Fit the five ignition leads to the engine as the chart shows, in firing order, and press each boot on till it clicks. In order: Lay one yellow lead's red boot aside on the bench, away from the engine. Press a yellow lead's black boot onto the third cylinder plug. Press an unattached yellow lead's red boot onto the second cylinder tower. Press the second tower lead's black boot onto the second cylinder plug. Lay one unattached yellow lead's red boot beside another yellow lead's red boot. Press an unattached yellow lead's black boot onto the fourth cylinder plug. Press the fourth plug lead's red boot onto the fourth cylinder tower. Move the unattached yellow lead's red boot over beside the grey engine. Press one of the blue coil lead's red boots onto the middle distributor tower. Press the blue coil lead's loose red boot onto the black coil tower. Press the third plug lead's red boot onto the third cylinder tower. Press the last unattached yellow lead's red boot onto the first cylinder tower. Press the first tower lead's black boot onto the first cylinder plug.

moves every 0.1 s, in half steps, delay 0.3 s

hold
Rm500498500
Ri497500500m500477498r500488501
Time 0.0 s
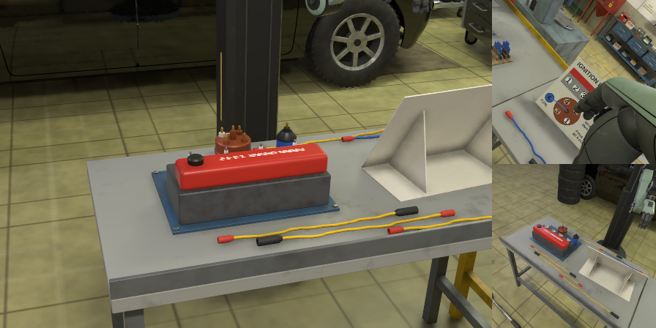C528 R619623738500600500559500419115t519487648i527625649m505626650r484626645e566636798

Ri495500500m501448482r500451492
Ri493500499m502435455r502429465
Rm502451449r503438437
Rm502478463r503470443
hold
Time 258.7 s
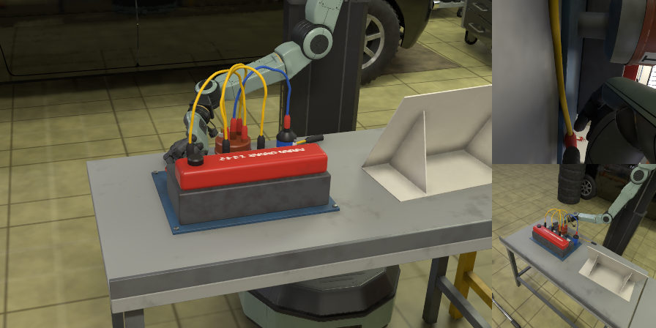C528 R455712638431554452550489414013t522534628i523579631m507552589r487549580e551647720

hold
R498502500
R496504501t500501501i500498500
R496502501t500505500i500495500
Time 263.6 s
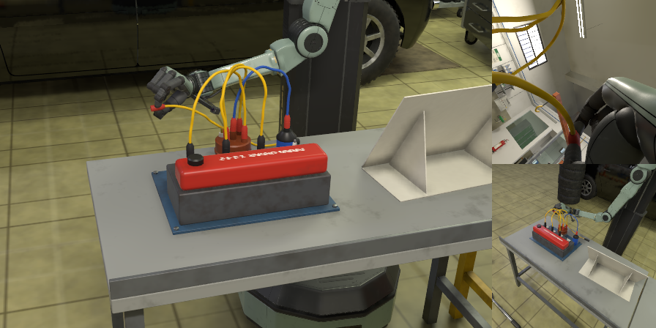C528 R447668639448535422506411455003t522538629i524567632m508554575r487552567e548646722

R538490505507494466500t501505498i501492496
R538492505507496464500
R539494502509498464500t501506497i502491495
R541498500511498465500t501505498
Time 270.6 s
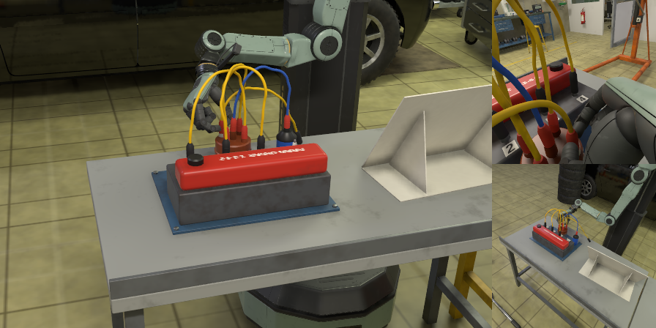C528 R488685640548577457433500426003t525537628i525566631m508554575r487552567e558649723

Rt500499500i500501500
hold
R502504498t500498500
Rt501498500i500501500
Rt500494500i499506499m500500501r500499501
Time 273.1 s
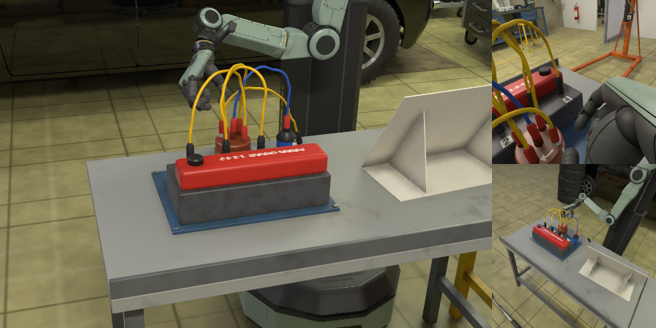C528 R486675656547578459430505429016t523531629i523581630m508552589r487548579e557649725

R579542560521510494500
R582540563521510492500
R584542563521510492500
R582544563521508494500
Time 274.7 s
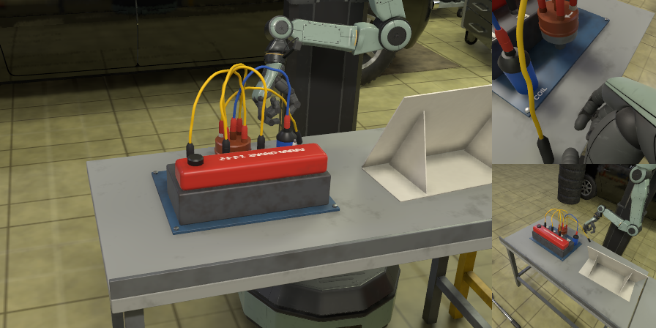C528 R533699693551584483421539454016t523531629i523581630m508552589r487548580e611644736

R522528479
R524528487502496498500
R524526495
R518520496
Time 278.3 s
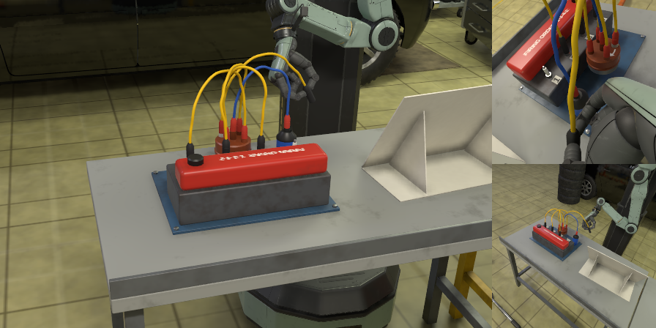C528 R547669671568567472431548446005t522538629i524570630m508554576r487551568e601647742

R534480426493514493500
R526490427496514499500
R512494428499516506500
R502496428500518512500
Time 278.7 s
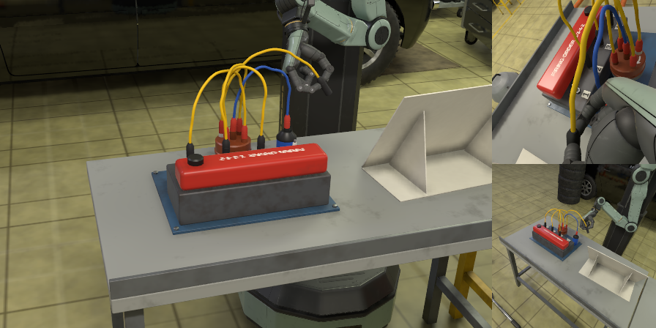C528 R555659655572557460431551448005t522538629i524570630m508554575r487552568e596647746

R492494432502520518500
R482492438503524524500
R474494444504524528500
R469502447504522530500
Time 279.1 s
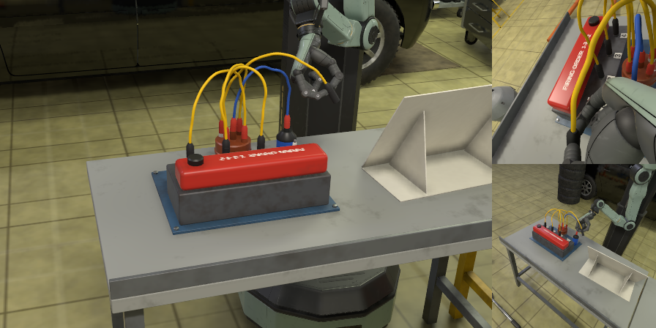C528 R557658639563561453423547457005t522538629i524570630m508554575r487552568e588648747

R464514454506520531500
R460524465509518533500
R458532476509516533500
R456540486511514533500
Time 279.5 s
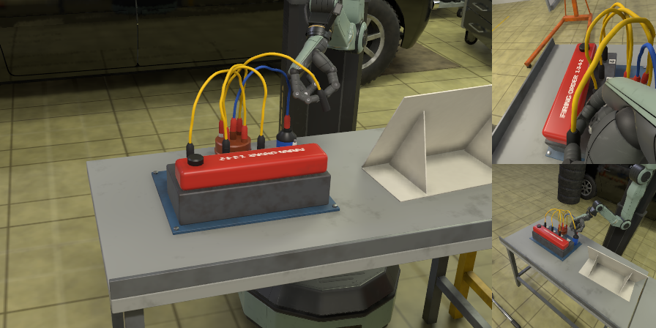C528 R549658627540574446409530473005t522538629i524570630m508554575r487552568e580650741

R458542496512512528500
R467538500511508524500
R480524502507506517500
R492510502
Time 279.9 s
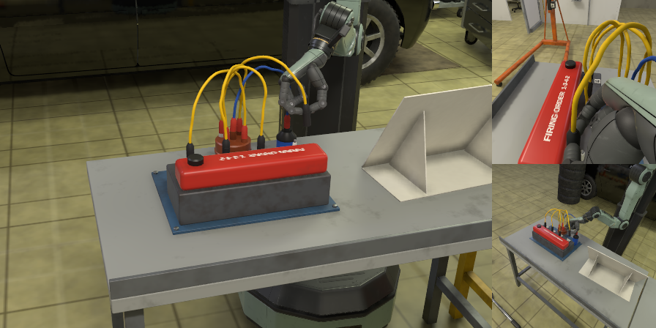C528 R539666622516585450402509485005t522538629i524570630m508554575r487552568e577650737

hold
R498500502500500502500
hold
R500500500
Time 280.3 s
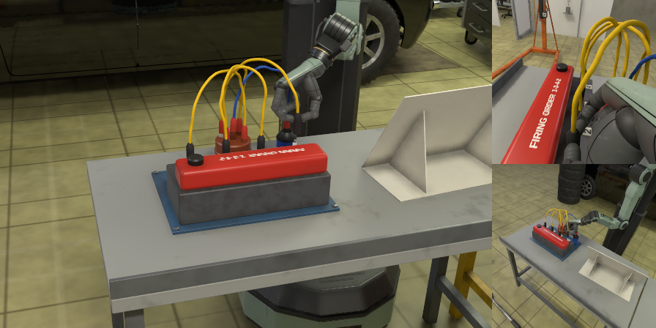C528 R535670623506588453401500488005t522538629i524570630m508554575r487552568e577650737

hold
R500504500
R500508502
R498510502
R498510502
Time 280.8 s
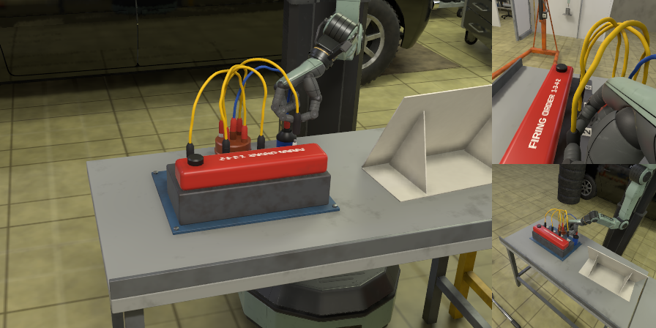C528 R535670623505588453401499488005t522538629i524570630m508554575r487552568e577650737

R498510502
R498512502
R498512502
R498510502
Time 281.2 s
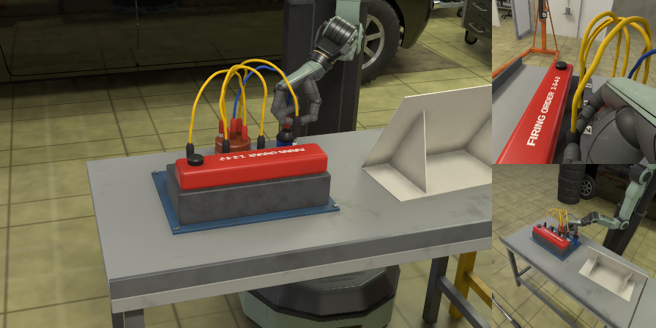C528 R535673623505588453401499488005t522538629i524570630m508554575r487552568e577650738

R498510500
R500510500
R500510500
R500512500502498500500
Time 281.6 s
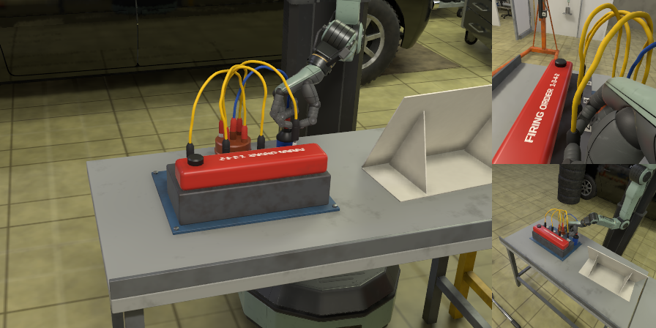C528 R534675624505588453401500488005t522538629i524570630m508554575r487552568e578650739

R498512502
R498512502502498500500
R498512502504498499500
R498510502504498501500
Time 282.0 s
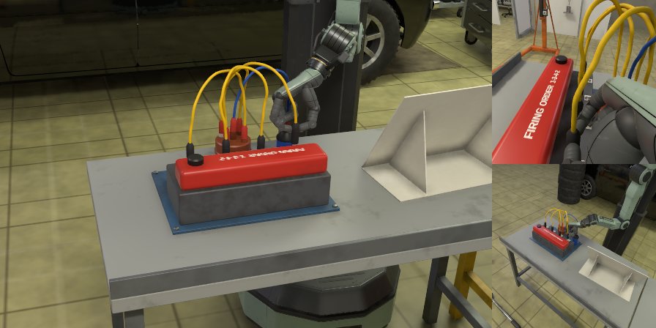C528 R534678624506589454401500488005t522538629i524570630m508554575r487552568e578650739

R500510502502498502500
R500512502502498500500
R498514502502498500500
R498512500502498500500
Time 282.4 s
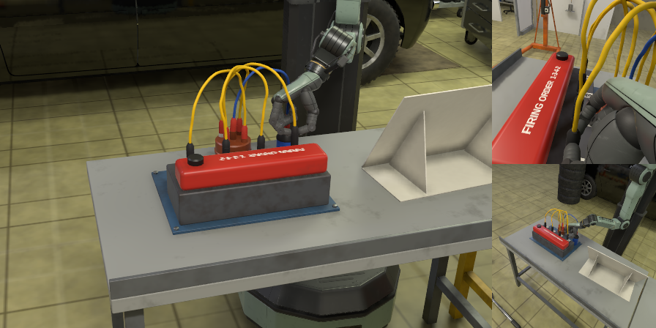C528 R534680624506590456401500486005t523538629i524570630m508554575r487552568e578650739

hold
hold
hold
R500504502t501516492i503486493
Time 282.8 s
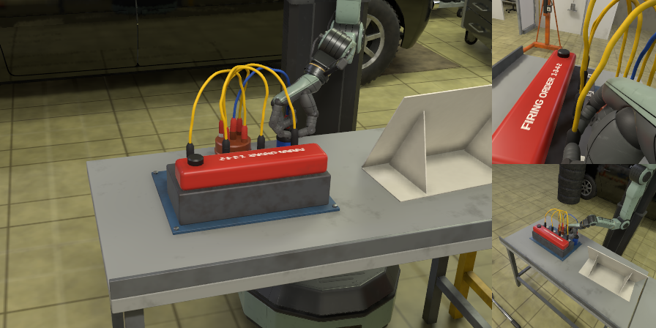C528 R534682624507590457401500485004t523538628i524570630m508554575r487552568e578650740

R501506504t501517492
R501510506i502485492
R501514504
R500518502
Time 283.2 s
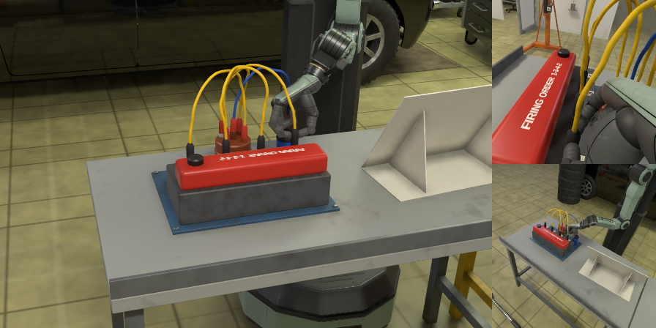C528 R534682625507590457401500485005t523538628i526570630m508554575r487552568e578650740

R500520502
R500524502
R500524502
R500524502
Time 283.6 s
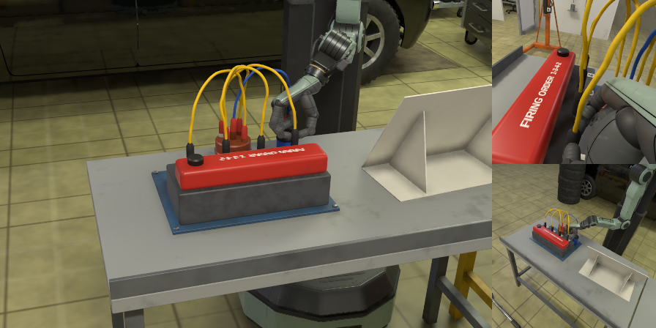C528 R534683625507590456401500485004t523538628i524570630m508554575r487552568e578650741

R500524502
R498528502
R498530502
R500526500
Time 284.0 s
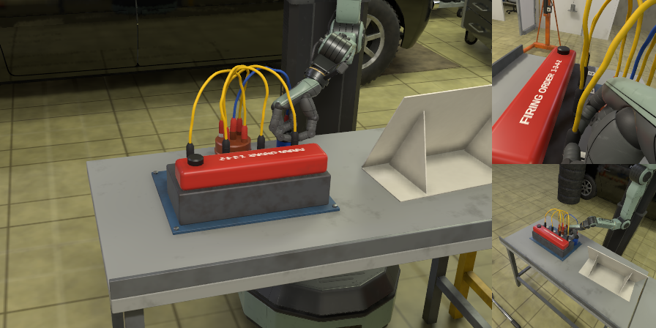C528 R534685625507590456401500485005t523538628i524570630m508554575r487552568e578650741

hold
R500518498
hold
hold
R500516498
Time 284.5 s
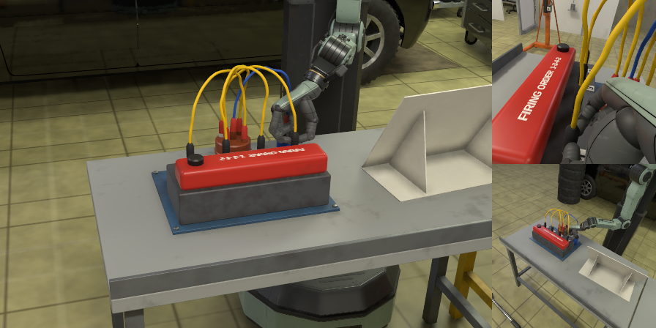C528 R534686625507590456401500485004t524538628i524569629m508554575r487552568e578650742

R500512498t500514494i502487494
R500510498t500506498i501494498
Rt500499500i500500499
Ri500501500
Rt500499500
Rt500498500i499502501
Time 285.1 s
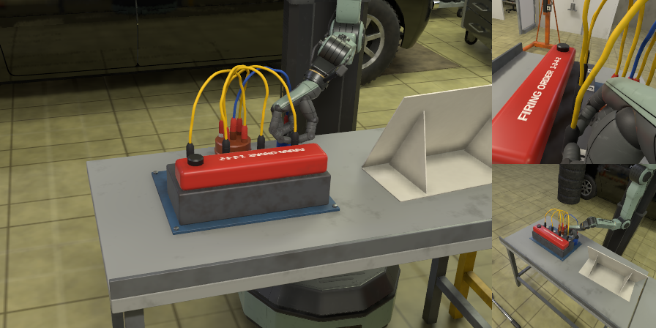C528 R534686625507590457401500485004t523538628i524569629m508554575r487552568e578650742

Rt500497500i499503500
Rt500493501i499507500m500499503r500499502
R500500500t500495500i499508500m500499507r500498506
Rt499498501i499506501r500497508
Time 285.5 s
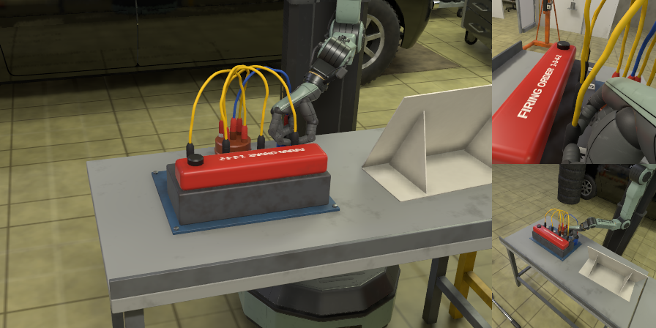C528 R534688625507590457401500485007t523536628i524571630m508554575r487552568e578650742

Rt499502500m500500507r500498508
Rm500500507r500499506
Ri500501500m500500507
Rr500500502
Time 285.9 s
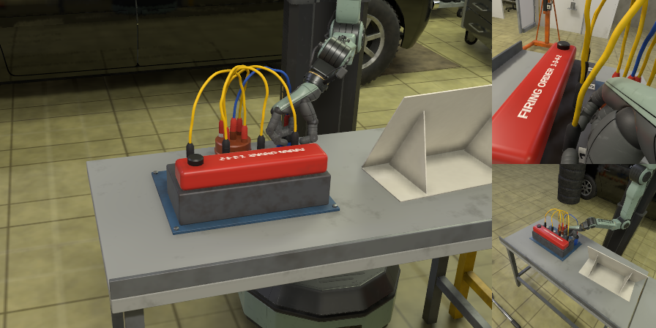C528 R534688625507590457401500485016t523531629i523579630m508552582r487549574e578650741

hold
hold
R502484502502506502500
R503466504502514502500
R505458505504522501500
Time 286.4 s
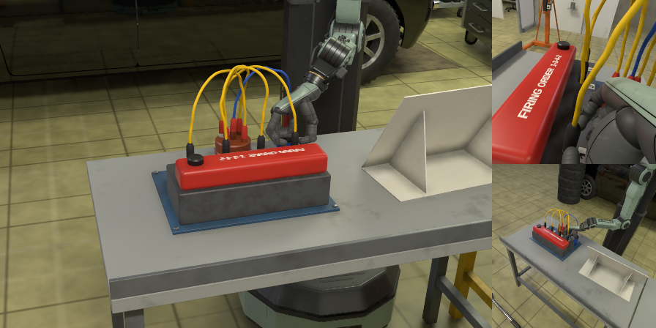C528 R534687625507590457401500485014t522533629i523580630m508552589r487548579e578650742

R508460509506530501500
R513460512506536501500
R515462513504536499500
R527464515502530500500
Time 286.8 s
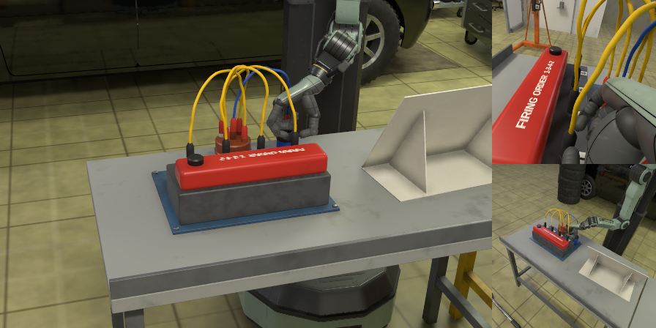C528 R534682626502591458400500495014t522533629i523580630m508552589r487548579e577650739

R542468518500522500500
R558472517496512501500
R573476516494502501500
R580478512492492502500
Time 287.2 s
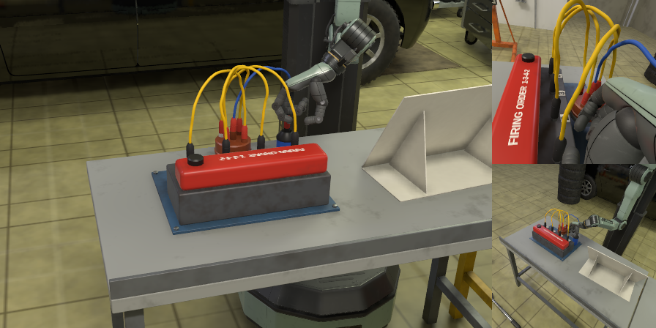C528 R538673629491592461402499520014t522533629i523580630m508552589r487548579e576651731

R584480510492488500500
R571484508494488499500
R554486503496488499500
R531492502498492498500
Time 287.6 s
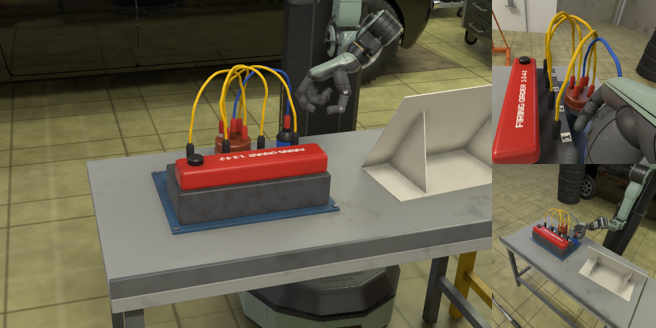C528 R553667632489589457403499523014t522533629i523580630m508552589r487548579e575651732

hold
hold
R500500500
hold
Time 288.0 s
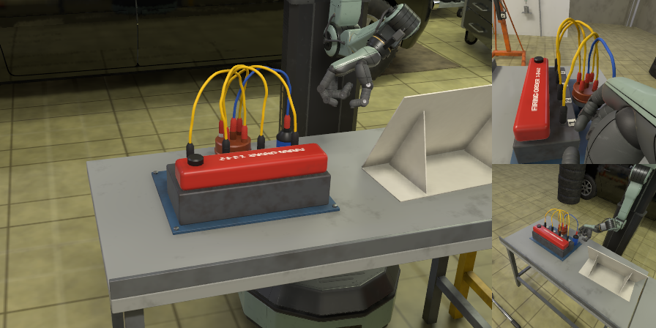C528 R565664633492588452401499516014t522533629i523580630m508552589r487548579e575651734

hold
hold
hold
hold
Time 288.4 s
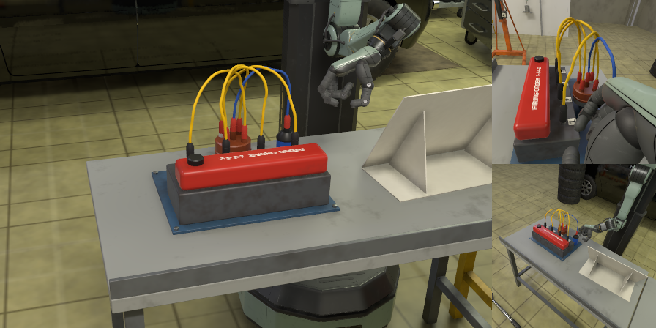C528 R565664633492588452401500516014t522533629i523580630m508552589r487548579e575651734

hold
hold
hold
hold
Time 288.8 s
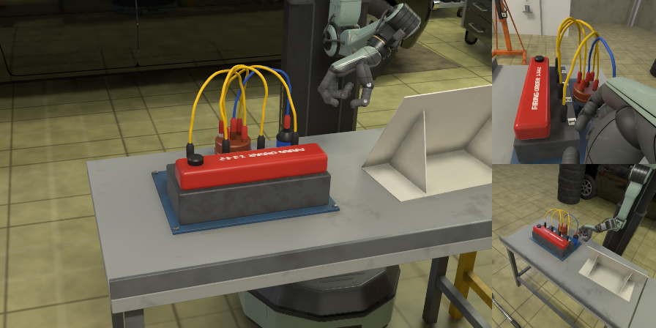C528 R565664633492588452401500516014t522533629i523580630m508552589r487548579e575651734

hold
hold
hold
hold
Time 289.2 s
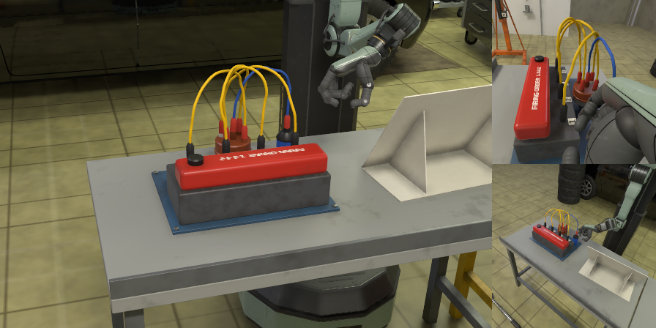C528 R565664633492588452401500516014t522533629i523580630m508552589r487548579e575651734

done
